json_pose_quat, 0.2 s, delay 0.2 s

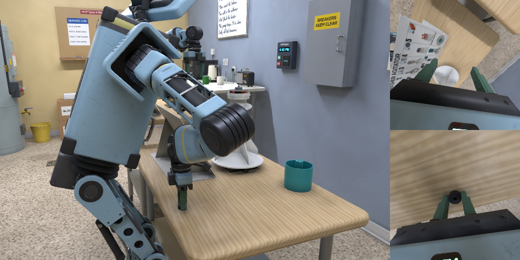R 150 -248 15, 0 0 -100, -10 -99 0, 29. L 420 353 400, 0 0 -100, 95 31 0, 80. Base. Camera -125 -1123 494, 34 91 -24, 94 -35 -1
{"right": {"position": [0.150, -0.248, 0.015], "rotation": [0.002, 0.999, -0.053, 0.000], "gripper": 0.029}, "left": {"position": [0.420, 0.353, 0.400], "rotation": [0.001, -0.587, -0.810, -0.001], "gripper": 0.080}, "base": [0.000, 0.000, 0.000]}

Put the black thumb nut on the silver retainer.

{"right": {"position": [0.156, -0.248, 0.020], "rotation": [0.002, 0.999, -0.048, -0.001], "gripper": 0.024}}
